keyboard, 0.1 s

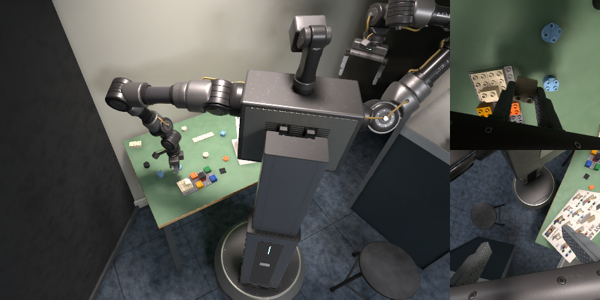R 492 645 914, -10 98 -20, -89 0 45, 110. L -230 1195 908, 0 100 0, -13 0 99, 30. Base. Camera 2022, 1 76 65, 100 -1 0

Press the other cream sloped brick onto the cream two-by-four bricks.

L> d8 s17 q6 x30
